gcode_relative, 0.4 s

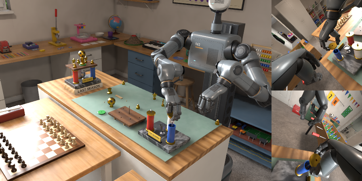R 647 176 194, 2 1 -100, 48 88 2, 40, tips 17 17 123, 26 75 124, 6 73 124, -14 43 57. L 580 312 251, 0 0 -100, -97 26 0, 20, tips 17 -29 123, 25 -65 125, 6 -65 124, -13 -40 67. Base. Camera 1520 833 799, -63 -67 -40, -73 68 2

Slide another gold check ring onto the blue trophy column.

T1 G91 G1 X-0.3 Y-1.5 Z-14.0 A0.1 B0.6 C0.0 S25.1
